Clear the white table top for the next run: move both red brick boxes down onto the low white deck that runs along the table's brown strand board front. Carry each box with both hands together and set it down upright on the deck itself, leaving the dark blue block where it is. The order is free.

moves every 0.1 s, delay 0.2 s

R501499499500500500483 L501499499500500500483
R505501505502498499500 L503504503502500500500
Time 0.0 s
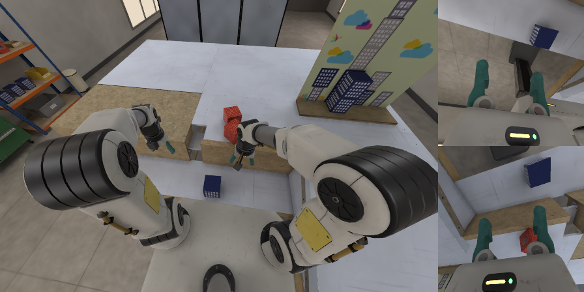C554 R524639328500600500401500515072e544545265 L439633339500600500599500485072e458544272

R511505514506495497500 L505512510504501501500
R517509524510492495500 L509520518507502502500
R520510532513489493500 L511524523509502503500
R520509536514487493500 L513525525510502503500
R519507537515486493500 L512523525511502502500
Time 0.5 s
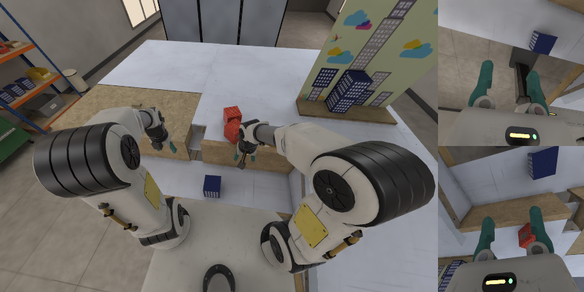C554 R529643337506599511400505506055e544546269 L442640346498600508598503483055e457545278

R516506537515486493500 L513520524511503502500
R514505537515486494500 L513518523511503502500
R511504537515486494500 L513516522510503502500
R509502538515485494500 L514514521510504501500
R506501538514485494500 L514512521509504501500
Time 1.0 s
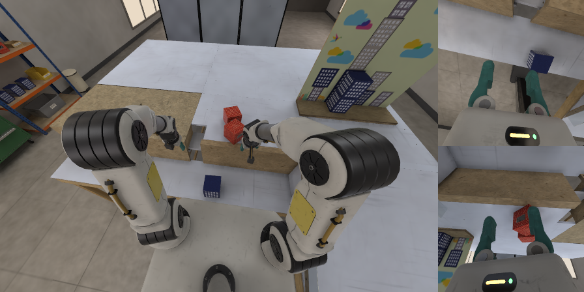C554 R536646354510594533402516486055e543547275 L447650357495597522598509480055e456546286

R504500537514484495500 L515510520509504501500
R502500536514484495500 L515508519509504500500
R500499536514484495500 L516506518509504499500
R498498535513484495500 L516504517508504499500
R497497534513483495500 L516502517508504499500
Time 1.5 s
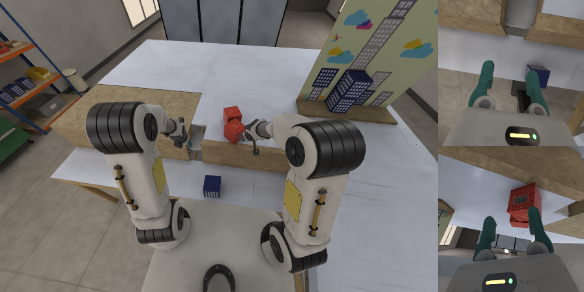C554 R538647374506581558412532465055e540552286 L455656368497593538596513475055e458550295

R496497533512483496500 L518499516507504499500
R494496532512483496500 L519498515507505498500
R494496530512483496500 L520495514506505497500
R493495529512483495500 L520494512506505497500
R493495528512483495500 L521491512506506496500
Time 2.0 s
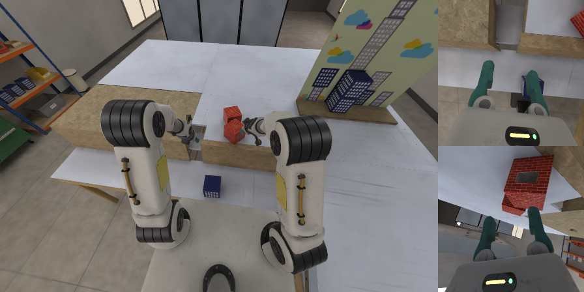C554 R536647389495570571425545451055e537557293 L463657375502588547594514470055e459552299

R492495527511482495500 L523490511505506496500
R493495524511482495500 L524487511504506495500
R494495523510482495500 L526485510504506495500
R495495521510482495500 L525483510503507494500
R496494519509482495500 L527481508502508494500
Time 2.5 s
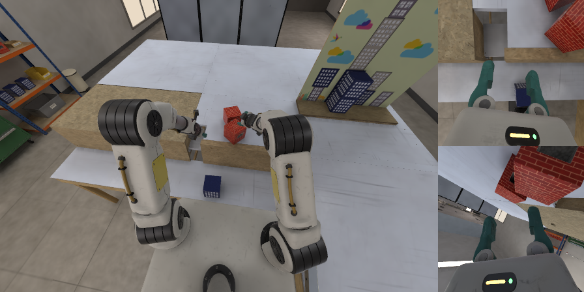C554 R533645403478558579447560441055e537565301 L474652382512584553592510462055e457552300

R497493517509482495500 L527479507502508494500
R499493515508482494500 L528477506501508494500
R502492512508481493500 L529476506500509493500
R505491510507482493500 L529474505499510494500
R507490508506482493500 L528473504499511495500
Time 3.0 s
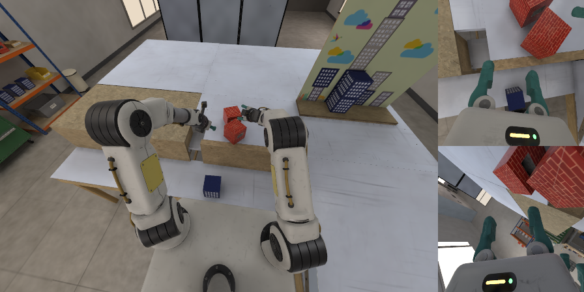C554 R532643413457550576475574438055e541573309 L489641386529580552586502449055e451553300

R510489505506482492500 L527473503498511496500
R513486502505482491500 L525474502498511497500
R516484500505482491500 L522475501497511498500
R518482498504482491500 L518479500497512501500
R520480495503482491500 L514483500496511503500
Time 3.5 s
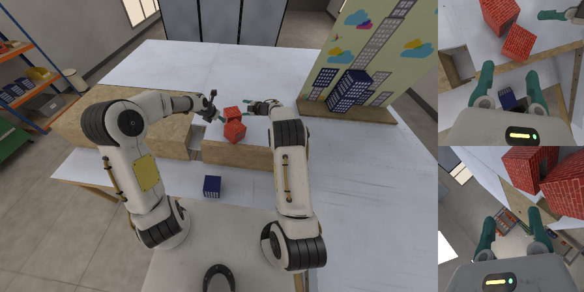C554 R537637416443551564506581442055e546579313 L502629388543580543575495434055e448554301

R521479493502484491500 L510487499497510505500
R520479492502485491500 L505492499497508507500
R516482492502488493500 L501497498498506507500
R513486492501490494500 L498499498498504507500
R508491494500493497500 L498500498499502505500
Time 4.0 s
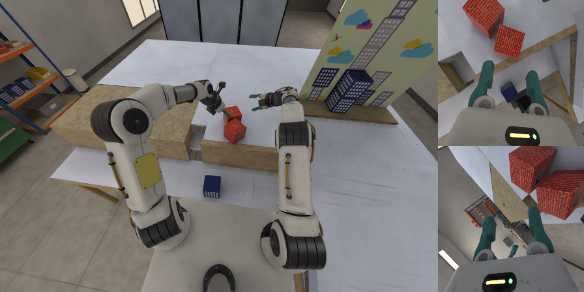C554 R546627414436558550533580450055e553583314 L506623388541586532565498424055e450556304

R503495496500497499500
hold
L499499499
hold
hold
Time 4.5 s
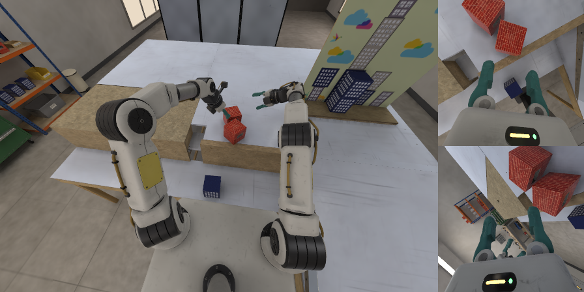C554 R548625412434560546538579452055e554584315 L505624388538588530563500422055e451556305

hold
R500499497 L500499498
R500498497 L500499497
hold
hold
hold
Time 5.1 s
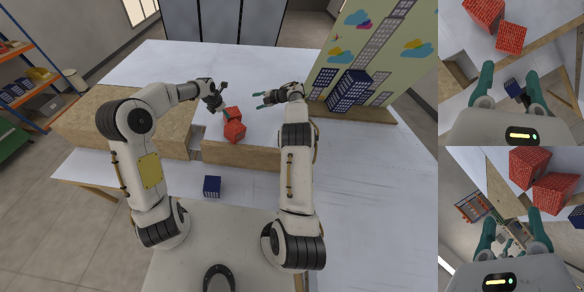C554 R548625412434560546538579452055e554583314 L505624388538588530563500423055e451556305

R499500498
R499503498e499507501 L500503499e498506503
R499509498e499513501 L500509498e498513503
R500517498e500521501 L499517498e499520502
R500523499e501525501 L500523499e500524502
R500528499e501527502 L500528499500501500500e500526504
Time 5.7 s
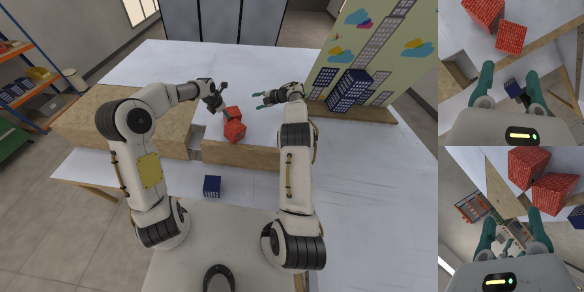C554 R548625412434560546538579452055e554583315 L505624388537588530563500423055e450556305

R500525499e501526502 L500525499e500524503
R500522498e501524501 L500522498e500523502
R500520498e501523501 L500520498e500523501
R500519497e501523501 L499519498e500523501
R499521498e501525501 L499521499e500524502
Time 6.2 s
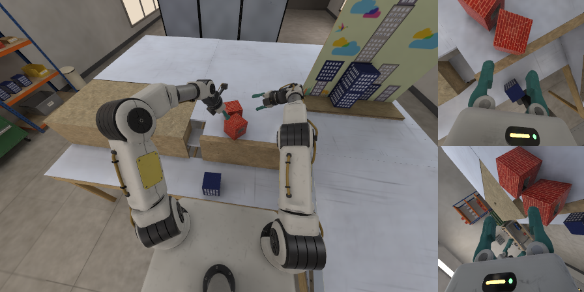C554 R548627412434560546538579452055e554585315 L505625388538588530563500422055e450558305

R499521498e501525501 L500522499e500524502
R500521499e501526501 L500521499e500524502
R500521499e501525501 L500521499e500524501
R500522498e500525501 L500521499e500524501
R500521498e500525501 L500521498e501524502
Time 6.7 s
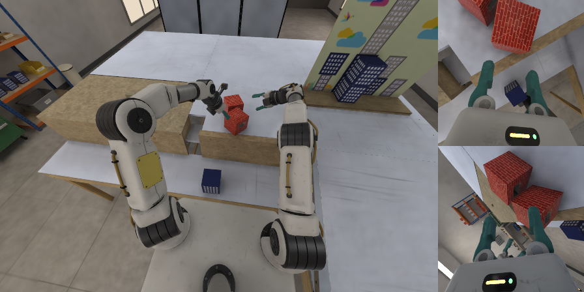C554 R548627412434560546538579452055e554584315 L505625388538588530563500422055e450556305

R499518498e501524501 L500519499e500523501
R499513499e501522500 L499514499e500521500
R500506498 Le500513500
R500501498
R500499498
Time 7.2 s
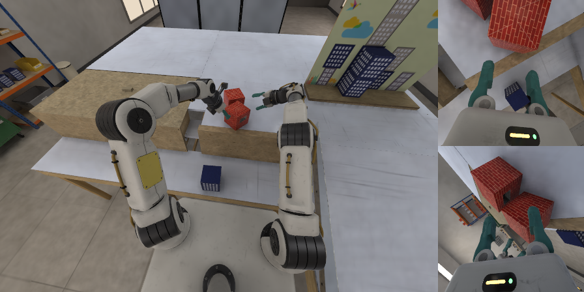C554 R548626412434560546538579452055e554583315 L505624388538588530563500422055e450556305

hold
hold
hold
R493511502501500500500 L503513502498500500500
R485522506 L506527504496500500500
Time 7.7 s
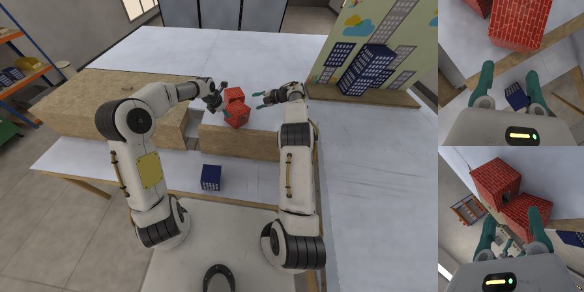C554 R548625412434560546538579452055e554583315 L505623388538588530563500422055e450556305

R480530509501499501500 L508536507494499500500
R480528508501499501500 L508534508495499500500
R481522502 L511526508497500500500
R482513496 L512517508499500501500
R485506492 L512508508
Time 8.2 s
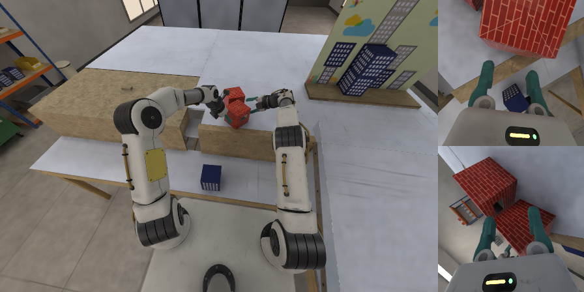C554 R540637415433558546538580454055e551590317 L509638391538590523563493423055e453564315

R488501491 L510503507
R493499493 L508500505
R495498495 L505498503
R494495495 L504494502
R494491495500499501500 L504490502
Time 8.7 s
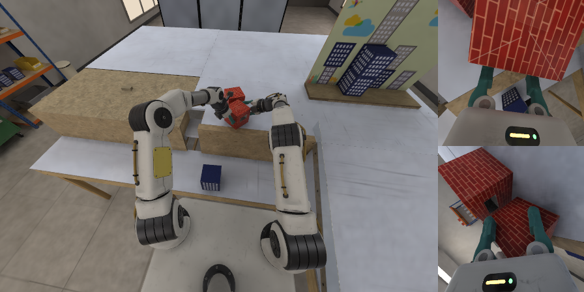C554 R536639414434558548538580454055e548586316 L513641395536591522563494422055e456568319

R493486493 L504485500
R493484491 L503483498
R493485490 L503483497
R493489491 L503487497
R493493493 L504492500
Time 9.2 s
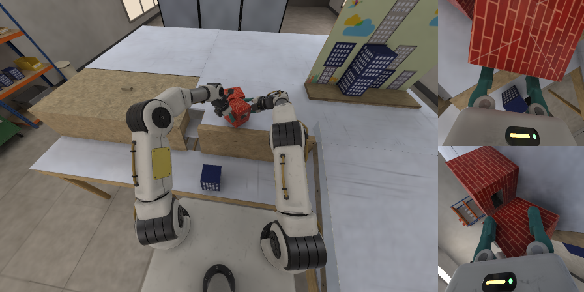C554 R536633412435558549537581454055e547582314 L513635393536591522562494422055e456565316

L504496501
hold
hold
R484499486 L495498493
R474499476 L484498483
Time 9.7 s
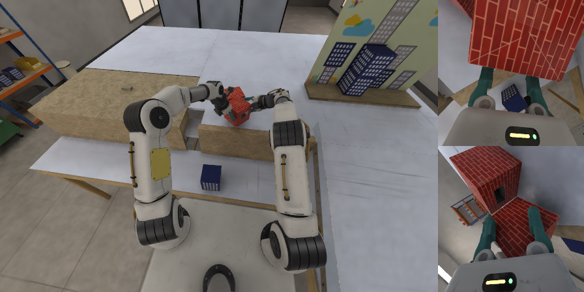C554 R536632412435558549537581454055e547580313 L513634393536591522562494422055e455565316

R462499465 L472498472
R454500459 L465498466
R449502456 L460500463
R448503456 L459501463
R447505457 L457503464500499499500
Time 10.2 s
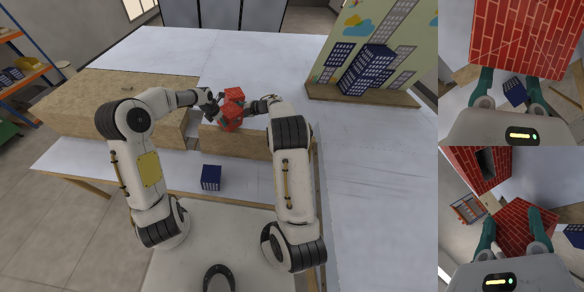C554 R521632398435558550537581454055e539567304 L498634379537590522562494422055e447555302

R445506458 L456505465
R443507460 L454507467
R442509462 L453508469e493493472
R441512466 L451511473
R440515471 L450515478
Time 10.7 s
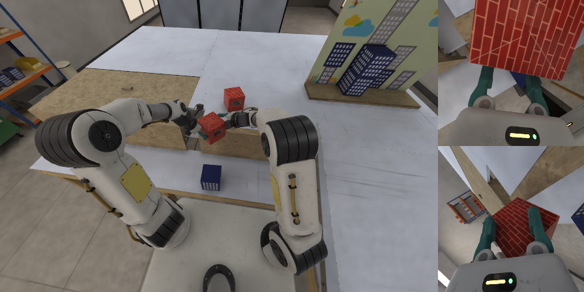C554 R499635383435558549537581454055e533559294 L476636363537590522562493422055e444549288

R439520480 L449519487
R439524488 L449523495
R440528494 L450527502
R442530497 L451530504
R443533496 L453533503
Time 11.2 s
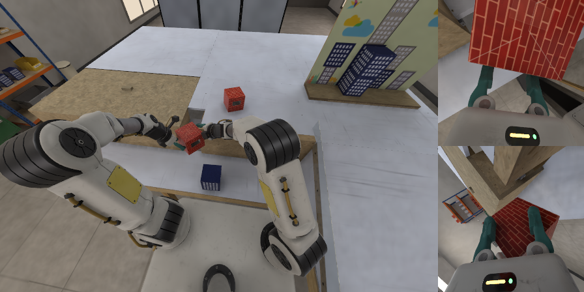C554 R473644375435558549537580453055e525561293 L450645356537590522562493422055e434550282

R445534494 L455535501
R447536491 L457536498
R449538488 L458538496
R452541486 L461541493
R456542485 L465542492
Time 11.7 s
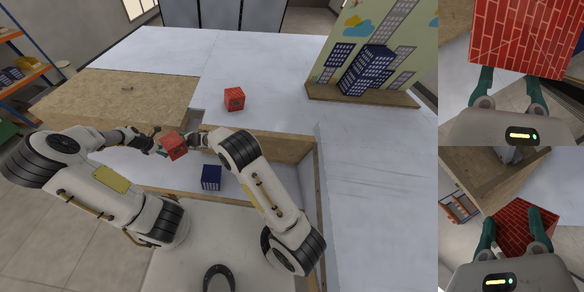C554 R448661375435558548537580453055e512576299 L425663356537590522562493422055e417562286

R462542485 L472542493
R469541487501499501500 L479541494501500500500
R477540488 L486540496
R482537490 L491538498
R486533492 L496534499
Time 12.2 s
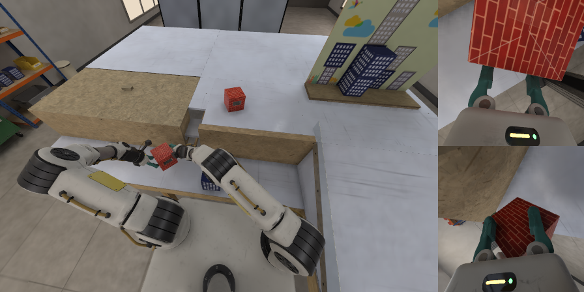C554 R431683371435558549537580453055e500597300 L408684352537590522562493422055e405578288

R489529493 L499529500
R492524493 L502523501
R494519494 L504519501
R495514495 L505514502
R496510495 L505509502
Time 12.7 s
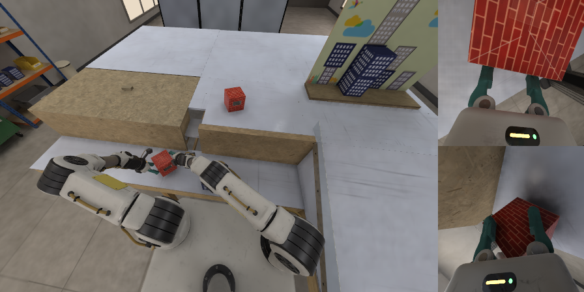C554 R427699370435558549537580453055e498616299 L405701351537590522562493422055e399593291

L505504502
R497500496 L504500501
R501500499 L500499498
R506500503 L496499495
R511500507 L491499491
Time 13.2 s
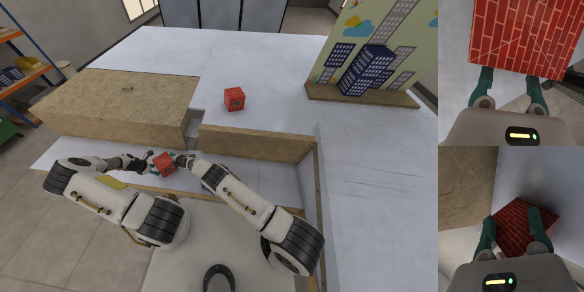C554 R427702370434558549537581454055e498619299 L404703351537590522563494422055e399595292

R514498509 L489499489
R510498506 L492498492
hold
hold
hold
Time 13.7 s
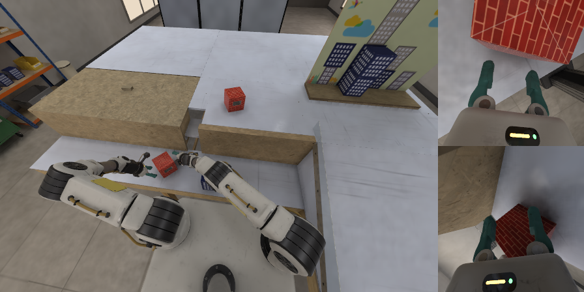C554 R431702373434558548537581454055e500619302 L400703348537590522562493422055e397596289

hold
hold
R502498499
R503498499
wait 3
R510487499497503501500 L503483500499499502500
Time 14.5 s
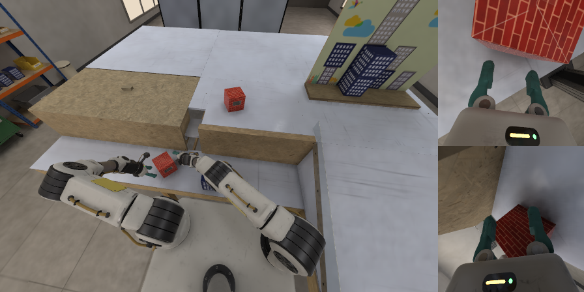C554 R432702374434558548537581454055e501619302 L400703348537590522562493422055e397595289

R521475499495506503500 L504467502497497503500
R530461499493509504500 L506453505495496504500
R534456497493510505500 L507448508495496505500
R534450498493510506500 L508447511495497507500
R533450499494509507500 L510450514496497507500
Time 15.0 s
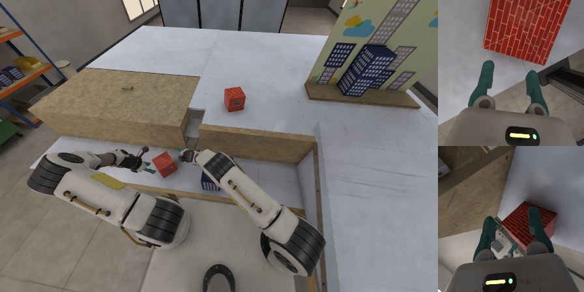C554 R442689373436558550527578444055e502600302 L402688350531593519566493426055e404581290

R532448501495508507500 L512454518497498508500
R532449503496507507500 L513457522498498508500
R533449506498507507500 L515461526499499509500
R534450509500507506500e523466490 L518465530500500509500
R537452513501507506500e522470490 L522469534501501510500
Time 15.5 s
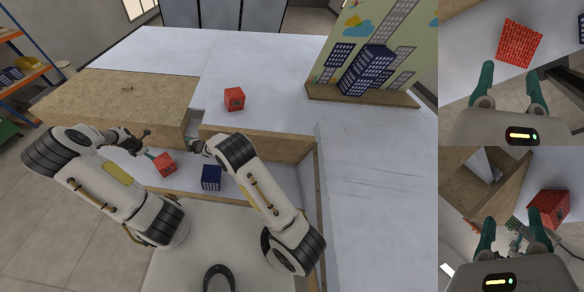C554 R456667374437555554511576436055e510580300 L407667358519597516570498429055e416566293

R539456517503507506500 L525471538503501510500
R542460520504507505500 L528475541505503510500
R544464523505506504500 L531478543506504510500
R546469526506506503500 L535480543507505509500
R547474527507506502500 L537482543508505509500
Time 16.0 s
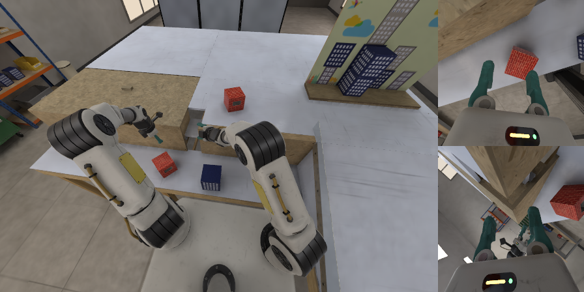C554 R475646382439547564496579439055e521566296 L418653377503598520567513427055e429561300

R548478528507506501500 L540484542509506508500
R548482528507506501500 L542485540509507507500
R548486529508506500500 L544486538510507506500
R548489528508505499500 L545487537510508506500
R548490528509504498500 L548486535511509506500
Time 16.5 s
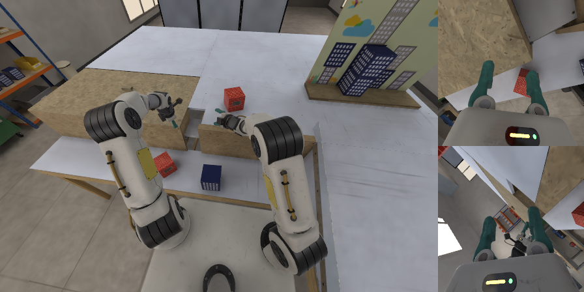C554 R500634397446537576488586450055e531563298 L439645400492594534555533423055e442562310

R548492528509504498500 L550486531511509505500
R548493528509504498500 L552485528511510504500
R547495527509504497500 L552485525511510503500
R545496526509503496500 L554484522512511503500
R543497525509502495500 L555483518512511503500
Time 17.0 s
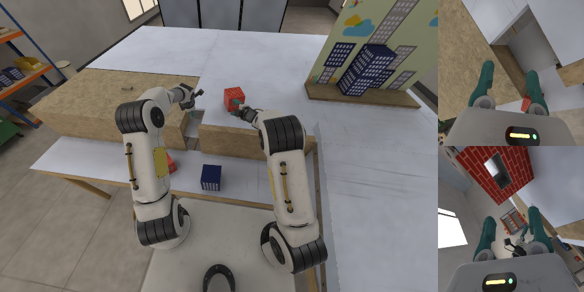C554 R521631410452528583488592462055e535568304 L461639414491586550542549423055e451565315

R542497524509501494500 L557482514512512502500
R539497523508500493500 L557481510512512501500
R532498520507500494500 L551481505511511500500e516501500
R526499516507500494500 L545482501510510500500e513500499
R518499512506499495500 L536484499508508500500
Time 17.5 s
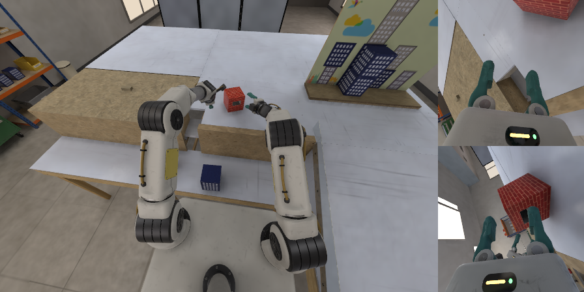C554 R542630423455521587498597475055e543578312 L489630422500575567525564428055e463566317

R513499509504499496500 L527487498506506500500
R507499505502500497500 L514492498
L505497498
hold
hold
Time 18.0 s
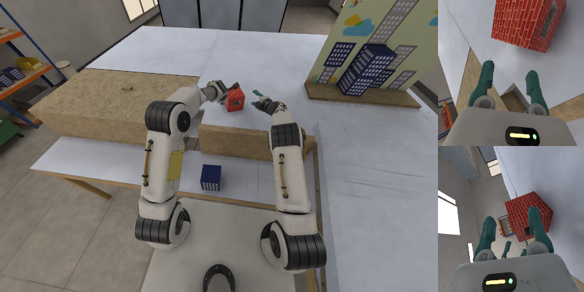C554 R549630428455518588505598482055e547586316 L503625422507568573518571432055e468565315

hold
hold
R498499498 L499499498
hold
hold
hold
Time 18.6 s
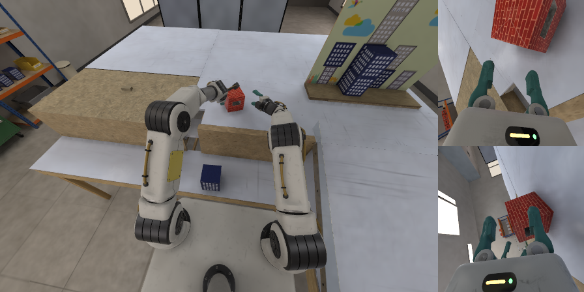C554 R549630428456518588505598482055e547586316 L503625422507568573518571432055e468565315

hold
R495507506 L500512506
R489515514 L500524512
R485520519 L501532516
R485519518 L502530516
R483514512 L506523513
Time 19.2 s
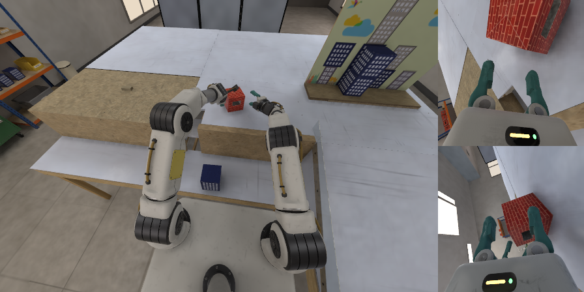C554 R546634433456518588505598482055e547590318 L503631426507568573518571432055e469569319

R482509505 L511515510
R483503499 L513507506
R486501496 L512502503
R490499496 L509499501
R493498497 L506498500
